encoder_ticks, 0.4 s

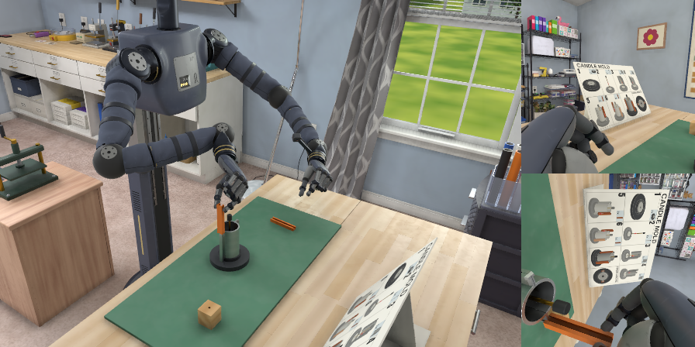R joints 37 49 -52 117 -4 -105 21, 509 -377 205, -3 -82 -58, 100 -2 -2, 5, tips 16 33 124, 16 60 125, 7 45 64, -10 42 57, -22 42 52. L joints 54 18 -77 57 -19 27 115, 623 -69 129, -9 -80 -59, -77 43 -46, 14, tips 15 -26 124, 15 -67 126, 6 -44 74, -10 -40 66, -21 -39 60. Torso joints 871. Base. Camera 1048 -1184 814, -41 78 -47, 88 48 3
2467,2609,1460,3382,2001,849,2286,5,16,33,124,16,60,125,7,45,64,-10,42,57,-22,42,52,2668,2256,1169,2695,1828,2356,3362,14,15,-26,124,15,-67,126,6,-44,74,-10,-40,66,-21,-39,60,871,0,0,2048

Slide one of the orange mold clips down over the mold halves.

2461,2606,1454,3376,1994,853,2291,0,18,39,122,17,53,124,7,45,64,-11,42,57,-21,41,52,2667,2256,1168,2696,1828,2355,3362,14,15,-26,125,15,-67,126,6,-44,75,-10,-40,66,-21,-39,59,871,0,0,2048
